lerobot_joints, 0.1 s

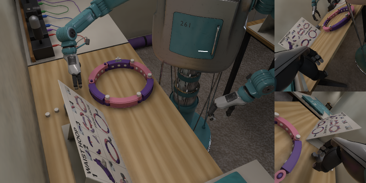R joints -20 52 24 102 79 -62 -42, 356 -461 113, -1 0 -100, 85 52 0, 34, tips 15 22 124, 21 71 125, 4 71 125. L joints 67 64 -96 123 65 -34 -7, 350 175 118, 0 0 -100, -37 93 0, 32, tips 15 -23 124, 22 -70 126, 4 -71 126. Torso joints 354. Base. Camera 1073 71 897, -67 -23 -70, -33 94 0
{"right_j1.pos": -20.4, "right_j2.pos": 51.8, "right_j3.pos": 23.5, "right_j4.pos": 102.3, "right_j5.pos": 79.0, "right_j6.pos": -61.6, "right_j7.pos": -41.7, "right_grip.pos": 35, "right_thumb_x.pos": 14.9, "right_thumb_y.pos": 22.3, "right_thumb_z.pos": 124.4, "right_index_x.pos": 20.8, "right_index_y.pos": 71.0, "right_index_z.pos": 125.1, "right_middle_x.pos": 3.7, "right_middle_y.pos": 71.1, "right_middle_z.pos": 125.3, "left_j1.pos": 66.9, "left_j2.pos": 64.0, "left_j3.pos": -96.2, "left_j4.pos": 122.7, "left_j5.pos": 65.3, "left_j6.pos": -34.3, "left_j7.pos": -6.6, "left_grip.pos": 34, "left_thumb_x.pos": 15.1, "left_thumb_y.pos": -23.3, "left_thumb_z.pos": 124.5, "left_index_x.pos": 21.6, "left_index_y.pos": -70.4, "left_index_z.pos": 125.9, "left_middle_x.pos": 4.2, "left_middle_y.pos": -70.8, "left_middle_z.pos": 125.7, "t1.pos": 354.3, "forward.pos": 0.0, "left.pos": 0.0, "turn_left.pos": 0.0}

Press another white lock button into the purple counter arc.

{"right_j1.pos": -12.4, "right_j2.pos": 54.3, "right_j3.pos": 19.6, "right_j4.pos": 91.7, "right_j5.pos": 81.0, "right_j6.pos": -61.5, "right_j7.pos": -44.5, "right_grip.pos": 35, "right_thumb_x.pos": 15.1, "right_thumb_y.pos": 22.3, "right_thumb_z.pos": 124.4, "right_index_x.pos": 20.8, "right_index_y.pos": 71.1, "right_index_z.pos": 125.0, "right_middle_x.pos": 3.7, "right_middle_y.pos": 71.1, "right_middle_z.pos": 125.2, "left_j1.pos": 66.9, "left_j2.pos": 64.0, "left_j3.pos": -96.2, "left_j4.pos": 122.7, "left_j5.pos": 65.4, "left_j6.pos": -34.3, "left_j7.pos": -6.7, "left_grip.pos": 34, "left_thumb_x.pos": 15.3, "left_thumb_y.pos": -22.7, "left_thumb_z.pos": 124.5, "left_index_x.pos": 21.6, "left_index_y.pos": -70.4, "left_index_z.pos": 125.9, "left_middle_x.pos": 3.7, "left_middle_y.pos": -70.1, "left_middle_z.pos": 125.6, "t1.pos": 354.4, "forward.pos": 0.0, "left.pos": 0.0, "turn_left.pos": 0.0}
